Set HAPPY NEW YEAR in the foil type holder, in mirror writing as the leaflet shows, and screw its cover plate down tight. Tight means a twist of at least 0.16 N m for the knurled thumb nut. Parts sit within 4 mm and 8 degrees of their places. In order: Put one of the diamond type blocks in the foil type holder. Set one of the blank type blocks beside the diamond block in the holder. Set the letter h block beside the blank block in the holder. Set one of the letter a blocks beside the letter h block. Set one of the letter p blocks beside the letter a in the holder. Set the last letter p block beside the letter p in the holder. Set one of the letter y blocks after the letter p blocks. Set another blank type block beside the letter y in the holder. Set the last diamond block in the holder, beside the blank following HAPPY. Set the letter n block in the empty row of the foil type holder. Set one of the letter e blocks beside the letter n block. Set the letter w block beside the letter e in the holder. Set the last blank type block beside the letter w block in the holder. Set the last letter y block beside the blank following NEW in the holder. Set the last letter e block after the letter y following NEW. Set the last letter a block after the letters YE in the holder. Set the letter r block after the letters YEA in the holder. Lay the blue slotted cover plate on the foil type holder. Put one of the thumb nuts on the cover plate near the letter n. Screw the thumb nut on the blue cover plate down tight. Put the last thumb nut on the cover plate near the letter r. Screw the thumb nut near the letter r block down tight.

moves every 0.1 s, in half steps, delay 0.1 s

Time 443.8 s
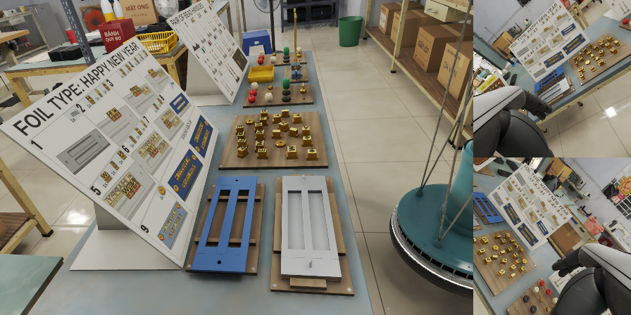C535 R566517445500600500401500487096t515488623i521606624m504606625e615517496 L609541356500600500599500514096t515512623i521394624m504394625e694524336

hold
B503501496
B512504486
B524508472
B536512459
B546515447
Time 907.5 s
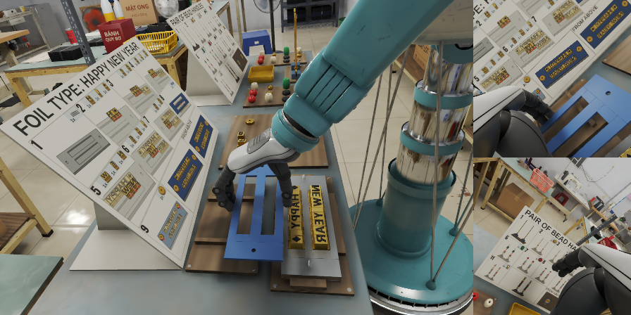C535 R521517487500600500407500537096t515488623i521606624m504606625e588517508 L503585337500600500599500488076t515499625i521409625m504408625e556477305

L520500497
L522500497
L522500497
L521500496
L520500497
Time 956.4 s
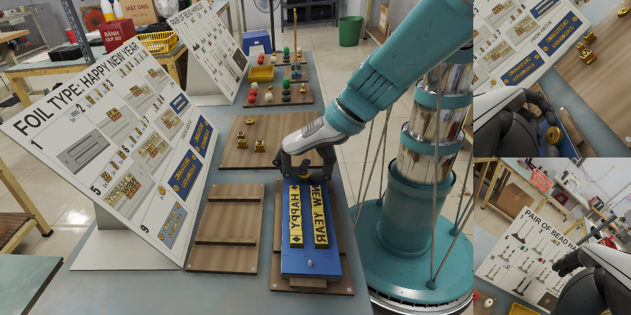C535 R521517487500600500407500537096t515488623i521606624m504606625e588517508 L523593357500600500599500488014t514473607i521432608m506456571e559490307

Lt504497499i497504499
Lt501494499i499508499
Lt500493499i500508499
Lt499495499i501506499
Lt498495499i502505498
Lt497495498i503505497
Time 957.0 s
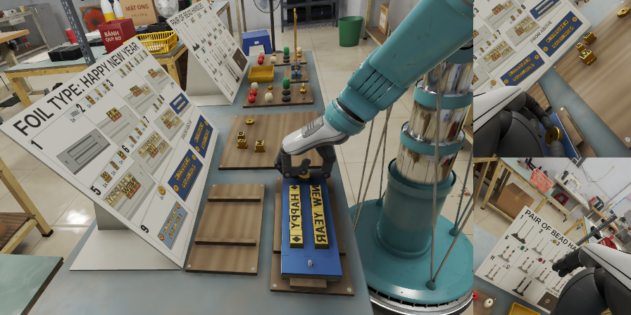C535 R521517487500600500407500537096t515488623i521606624m504606625e588517508 L524593357500600500599500488010t517471607i518436609m506456571e559490307

Lt497494498i504506498
Lt496493498i504506498
Lt496493498i504507498
Lt497492499i503507498
Lt498492499i502507498
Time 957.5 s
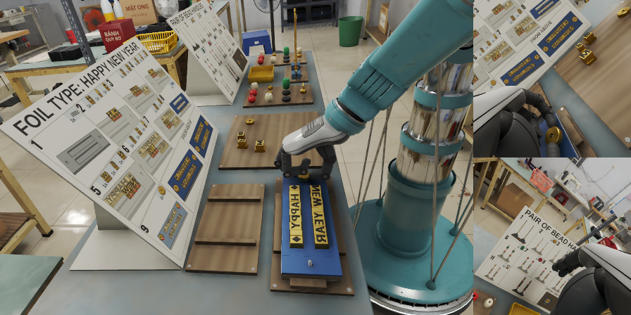C535 R521517487500600500407500537096t515488623i521606624m504606625e588517508 L524593357500600500599500488007t510469607i525438608m506456571e559490307

hold
Lt497500499i503500499
Lt496503499i503497499
Lt498503500i502496500
Lt503504500i497495500
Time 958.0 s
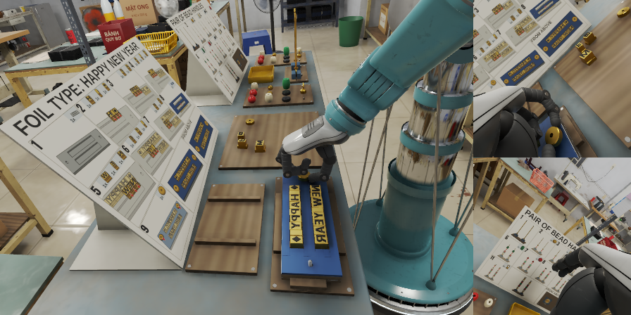C535 R521517487500600500407500537096t515488623i521606624m504606625e588517508 L524593357500600500599500488007t504469606i530438608m506456571e559490307

Lt509504500i492495500
Lt512503500i489496500
Lt510501500i491498500
Lt505499500i495502500
Lt502496499i499506499
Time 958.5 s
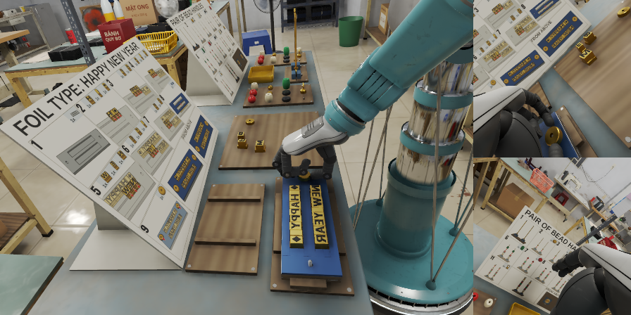C535 R521517487500600500407500537096t515488623i521606624m504606625e588517508 L523593357500600500599500488014t516473607i520432608m506456571e559490307

Lt500493499i500508499
Lt499494499
Li501506499
Lt498495498i503506498
Lt497494498i504506498
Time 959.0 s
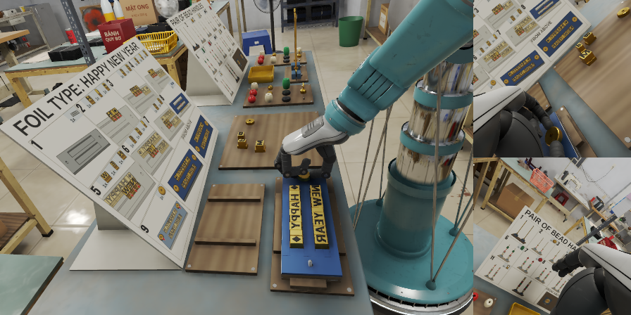C535 R521517487500600500407500537096t515488623i521606624m504606625e588517508 L524593357500600500599500488010t516470607i519436609m506456571e559490307

Lt496494498i504506497
Lt496493498i504507497
Lt496493498
Lt497492498i502507498
hold
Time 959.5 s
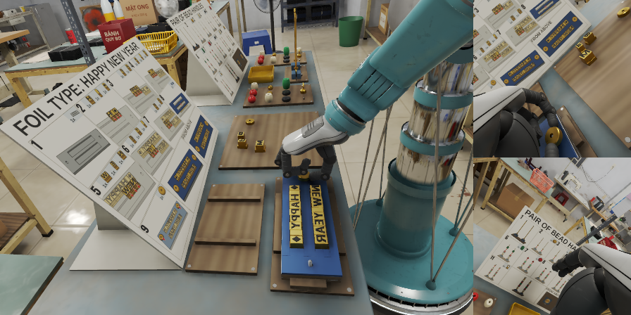C535 R521517487500600500407500537096t515488623i521606624m504606625e588517508 L524593357500600500599500488007t509469607i526438608m506456571e559490307

Lt497498500i502501500
Lt496502500i503498500
Li503497500
L500502500t501503500i500496500
Lt507504500i494495500
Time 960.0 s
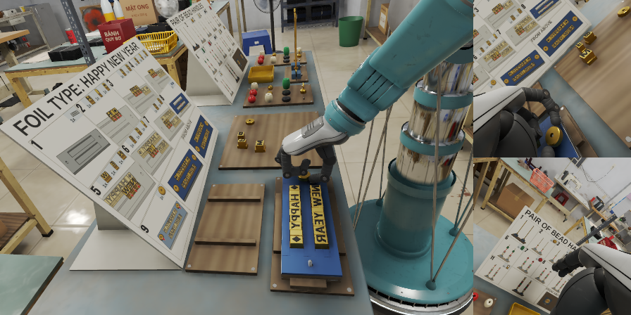C535 R521517487500600500407500537096t515488623i521606624m504606625e588517508 L523593357500600500599500488009t504469607i530437608m506456571e559490307

Lt511504500i489495500
Lt511503500i489497500
Lt507500499i493501499
Lt503497499i498505499
Lt501494499i500508499
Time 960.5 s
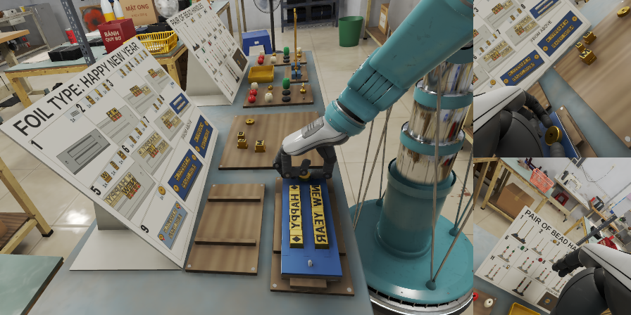C535 R521517487500600500407500537096t515488623i521606624m504606625e588517508 L524593357500600500599500488013t517472606i518434608m506456571e559490307

Lt499494499i501507498
hold
Lt498495499i502505498
Lt497495498i503506498
Lt496494498i504506498
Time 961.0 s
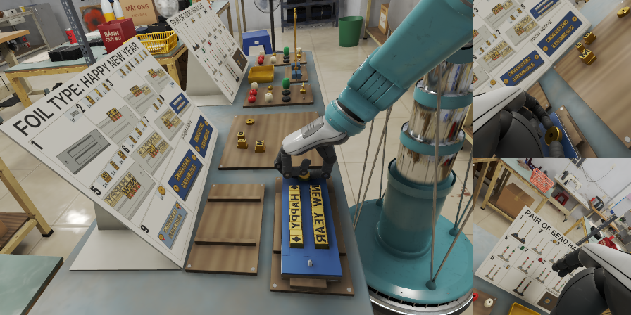C535 R521517487500600500407500537096t515488623i521606624m504606625e588517508 L524593357500600500599500488010t515470606i519436608m506456571e559490307

Lt496493499i505507498
Lt496493499i504507498
Lt497492499i503507498
Li501507498
Lt497498500i502502500
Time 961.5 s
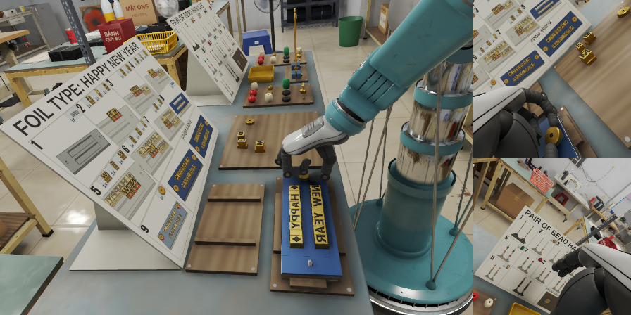C535 R521517487500600500407500537096t515488623i521606624m504606625e588517508 L524593357500600500599500488005t508467607i528439609m506456571e559490307

Lt497501500i503499500
Lt496503499i503497499
Lt499503499i501496499
Lt504503500i496495500
Lt510504500i491495500
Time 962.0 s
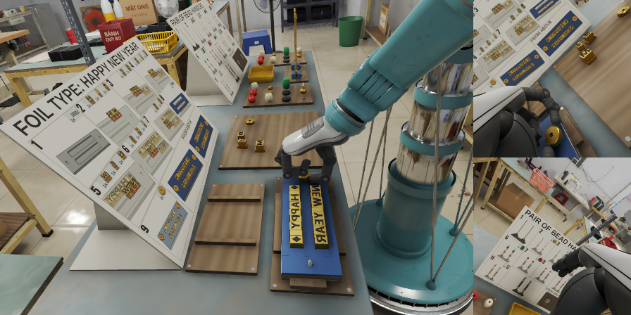C535 R521517487500600500407500537096t515488623i521606624m504606625e588517508 L524593357500600500599500488010t505470606i529435608m506456571e559490307

Lt512503500i489496500
Li492499500
Lt505498500i496503500
Lt502495499i499507499
Lt501493499i500508498
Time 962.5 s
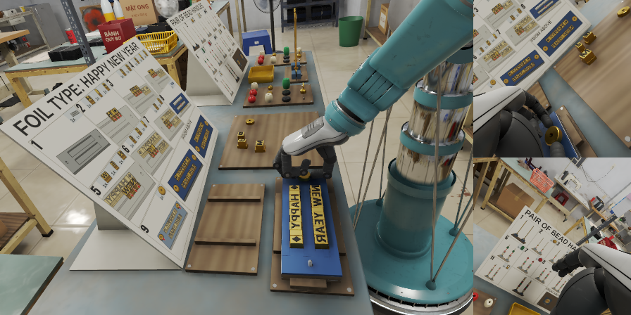C535 R521517487500600500407500537096t515488623i521606624m504606625e588517508 L524593357500600500599500488011t518471606i518435608m506456571e559490307

Lt499494499
Lt498495499i501506498
Lt497495498i503506498
Lt496495498i504506498
Lt496494498i505507498
Lt496493499i504507498
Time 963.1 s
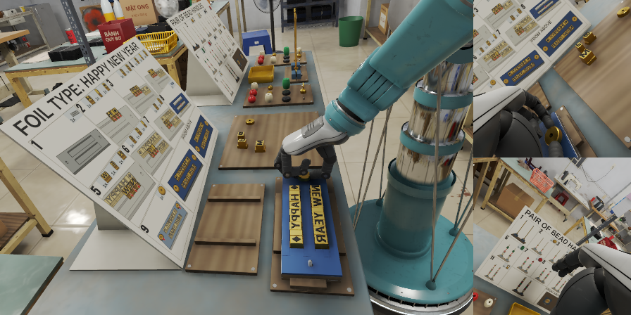C535 R521517487500600500407500537096t515488623i521606624m504606625e588517508 L524593357500600500599500488009t514470606i521437608m506456571e559490307

Lt497492499i503507498
Lt497492499i501507498
Li500507498
Lt497500499i502501499
Lt496502499i503497499
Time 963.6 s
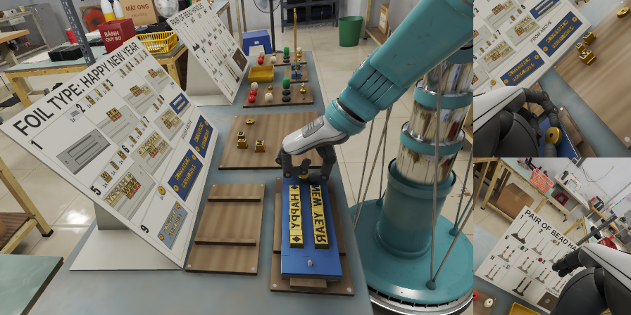C535 R521517487500600500407500537096t515488623i521606624m504606625e588517508 L524593357500600500599500488004t506467607i528440609m506456571e559490307

Lt497503500
Lt502503500i499495500
Lt508504500i493495500
Lt512504500i489495500
Lt511502500i490498500
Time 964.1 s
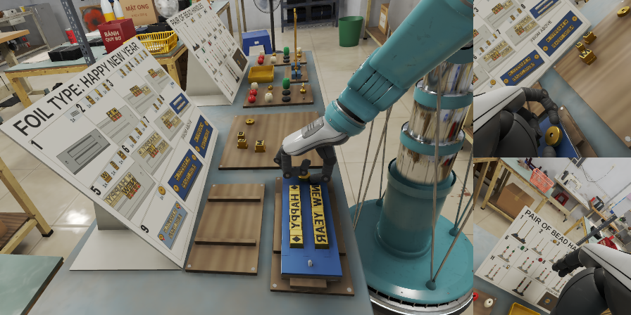C535 R521517487500600500407500537096t515488623i521606624m504606625e588517508 L524593357500600500599500488012t509471606i526434608m506456571e559490307

Lt506499500i494502500
Lt503496499i498506499
Lt501494499i500508499
Lt500494499i501507499
Lt498495499
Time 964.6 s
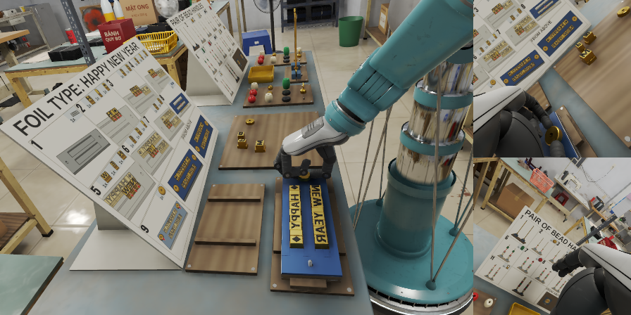C535 R521517487500600500407500537096t515488623i521606624m504606625e588517508 L524593357500600500599500488010t518471606i518436608m506456571e559490307

Li502505498
Lt496495498i503506498
Lt496494498i504506498
Lt496493498i504507498
Lt496493498i503507497
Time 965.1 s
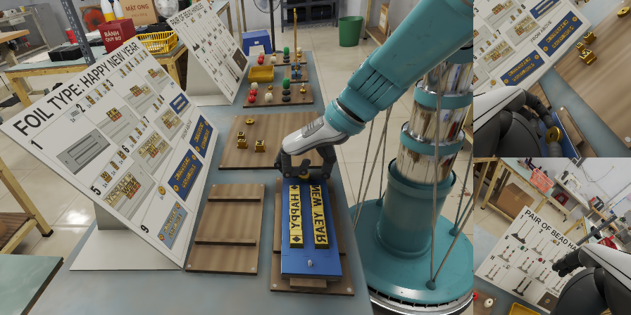C535 R521517487500600500407500537096t515488623i521606624m504606625e588517508 L524593357500600500599500488009t513470607i522437609m506456571e559490307

Lt497492498i502507497
Li501507497
Lt498498500i503502500
Lt496501500i503499500
Lt496503500i503497500
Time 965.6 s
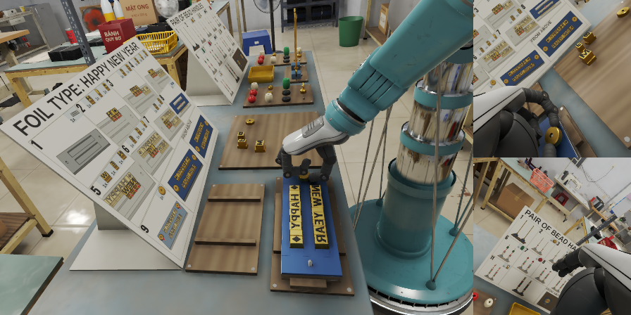C535 R521517487500600500407500537096t515488623i521606624m504606625e588517508 L524593357500600500599500488005t507467607i528440608m506456571e559490307

Lt499503500i500496500
Lt506504500i496495500
Lt511504500i490495500
Lt512503500i489496500
Lt508500499i492500499
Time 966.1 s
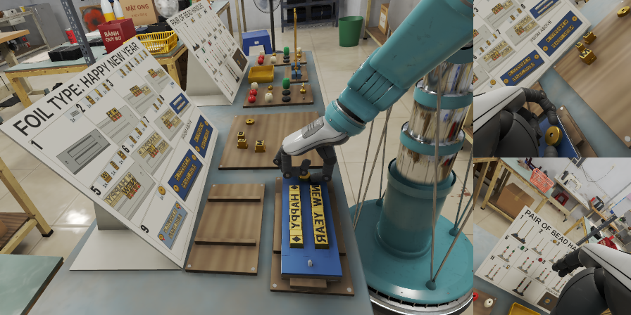C535 R521517487500600500407500537096t515488623i521606624m504606625e588517508 L524593357500600500599500488014t512473607i523432608m506456571e559490307

Lt504497499i497504499
Lt501494499i499508499
Lt500494499i500508499
Lt499495499i501506499
Lt498495499i502506498
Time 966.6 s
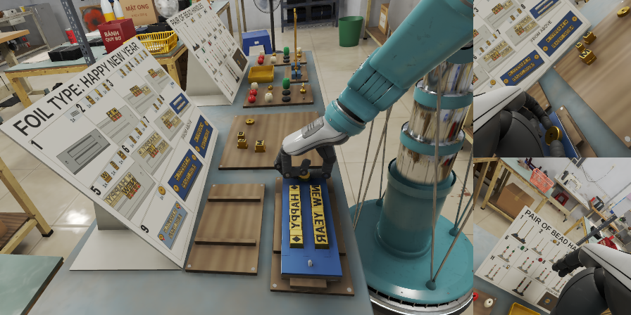C535 R521517487500600500407500537096t515488623i521606624m504606625e588517508 L524593357500600500599500488010t517471606i518436608m506456571e559490307

Lt497495499i503506498
Lt496494499i504506498
Lt496494498i504506498
Lt496493498i504507498
Lt497492498i503507497
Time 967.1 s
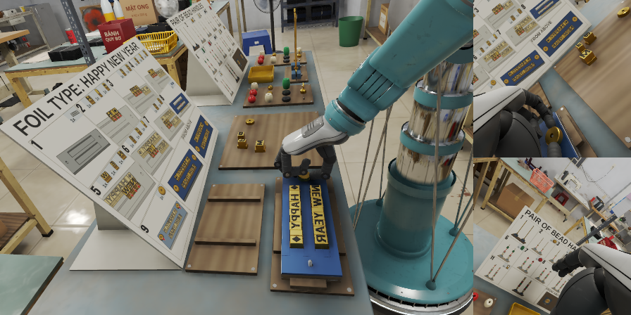C535 R521517487500600500407500537096t515488623i521606624m504606625e588517508 L524593357500600500599500488008t512469607i523437609m506456571e559490307

Lt498492498i502507497
Lt499493498
Lt496500500i502500500
Lt496503500i503497500
Lt498503500
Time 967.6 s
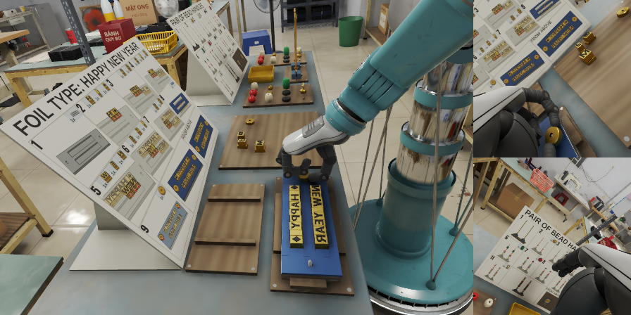C535 R521517487500600500407500537096t515488623i521606624m504606625e588517508 L524593357500600500599500488004t506467606i529440608m506456571e559490307

Lt503504500i498495500
Lt509504500i492495500
Lt512504500i488496500
Lt510502500
Lt505499499i495503499
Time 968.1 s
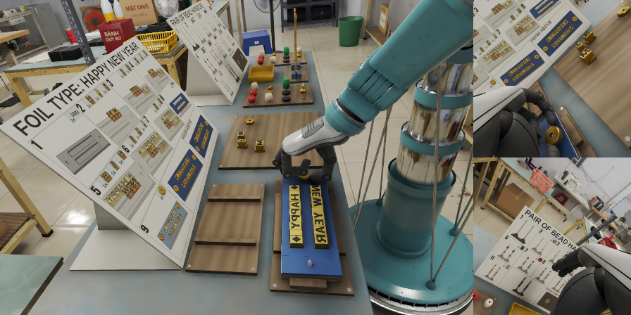C535 R521517487500600500407500537096t515488623i521606624m504606625e588517508 L524593357500600500599500488014t514473606i521432608m506456571e559490307

Lt502495499i499506499
Lt501493499i500508499
Lt499494499
Li501505498
Lt498495499
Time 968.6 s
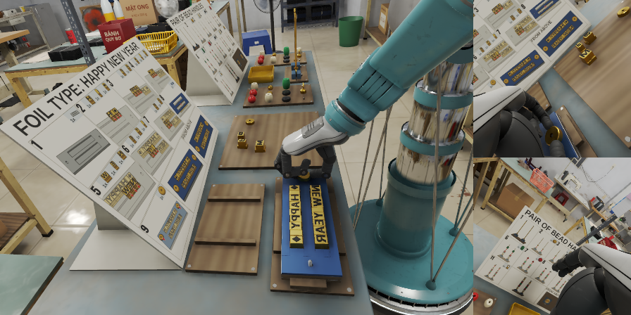C535 R521517487500600500407500537096t515488623i521606624m504606625e588517508 L524593357500600500599500488010t517470606i518436609m506456571e559490307

Li503506498
Lt497495499
Lt497495498i503506498
Lt497494498i502506498
Li502506497
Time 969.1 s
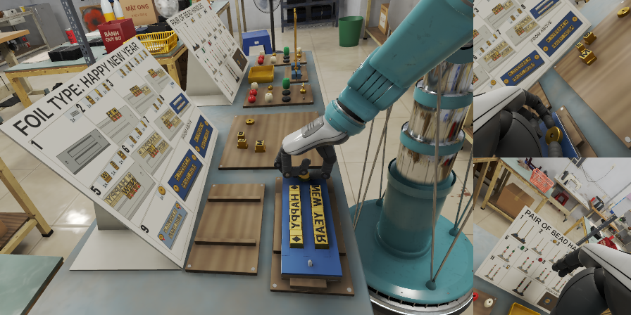C535 R521517487500600500407500537096t515488623i521606624m504606625e588517508 L524593357500600500599500488009t514470607i521436609m506456571e559490307

Lt499494498
Lt498500500i501500500
Lt498502500i502497500
Lt498503500i502496500
Lt501503500i500497500
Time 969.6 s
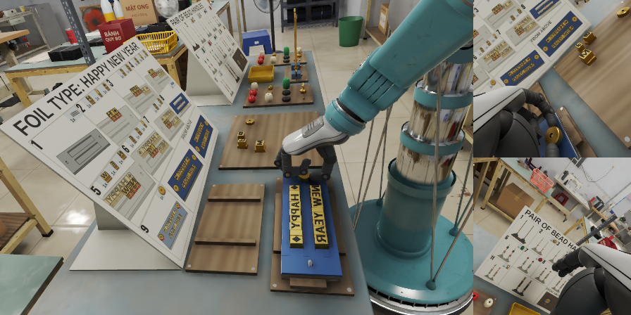C535 R521517487500600500407500537096t515488623i521606624m504606625e588517508 L524593357500600500599500488009t510470607i525436609m506456571e559490307

Lt504502500i496497500
Lt507501500i493498500
Lt507501500i494499500
Lt504499499i496502499
Lt502496499i499505499
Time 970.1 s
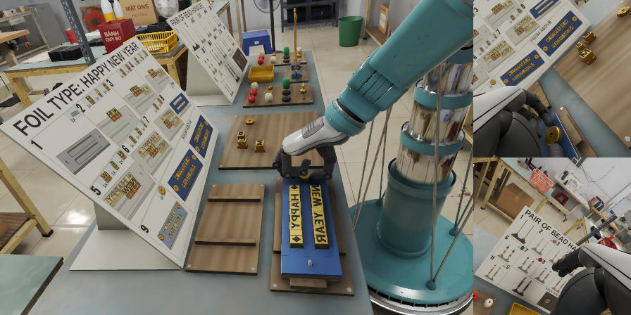C535 R521517487500600500407500537096t515488623i521606624m504606625e588517508 L524593357500600500599500488015t517473607i519432608m506456571e559490307

Lt501494499i500508498
Lt499494499i501507498
hold
hold
hold
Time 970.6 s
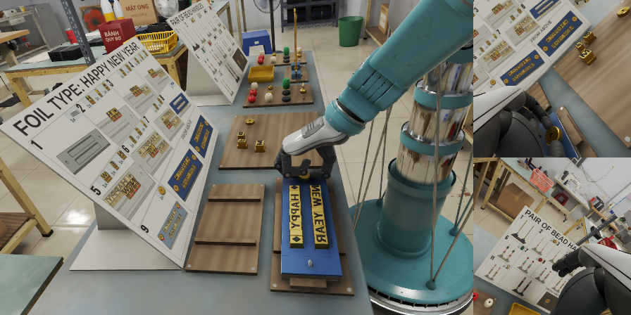C535 R521517487500600500407500537096t515488623i521606624m504606625e588517508 L524593357500600500599500488010t517470606i518436608m506456571e559490307

hold
Lt499495499
Li502506498
hold
Lt499495498
Lt500496498i500505498
